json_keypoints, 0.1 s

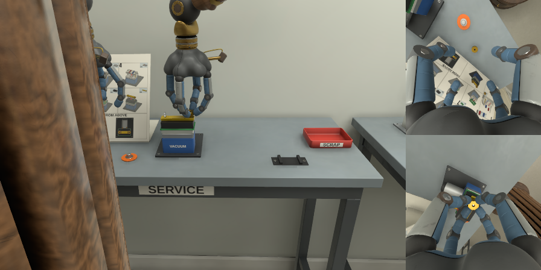R 636 -252 139, 0 0 -100, -90 44 0, 21, tips 0 -20 177, 21 -1 178, 0 21 177, -20 0 177. L 674 28 165, 0 0 -100, -99 13 0, 115, tips 0 67 179, 67 0 178, 0 -67 179, -67 0 179. Base. Camera -231 -221 465, 90 -7 -43, -9 -100 -2
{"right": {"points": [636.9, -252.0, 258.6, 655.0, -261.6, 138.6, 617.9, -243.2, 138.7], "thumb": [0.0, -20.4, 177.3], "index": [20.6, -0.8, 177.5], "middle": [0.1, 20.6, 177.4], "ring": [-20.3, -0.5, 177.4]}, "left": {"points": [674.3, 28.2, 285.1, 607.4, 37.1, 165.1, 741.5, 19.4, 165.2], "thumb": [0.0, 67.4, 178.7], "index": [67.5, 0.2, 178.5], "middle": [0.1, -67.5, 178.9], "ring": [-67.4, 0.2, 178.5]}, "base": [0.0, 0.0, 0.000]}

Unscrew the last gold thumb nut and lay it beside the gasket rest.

{"right": {"points": [635.9, -250.8, 259.6, 648.6, -251.9, 139.5, 622.3, -250.6, 139.6], "thumb": [0.0, -4.0, 167.4], "index": [-5.2, -0.6, 161.8], "middle": [1.3, -4.7, 161.0], "ring": [4.3, 1.5, 162.5]}, "left": {"points": [673.8, 28.3, 285.3, 606.6, 37.2, 165.2, 741.4, 19.5, 165.4], "thumb": [0.0, 68.1, 178.7], "index": [67.8, 0.2, 178.5], "middle": [0.1, -67.9, 178.9], "ring": [-67.8, 0.2, 178.6]}}
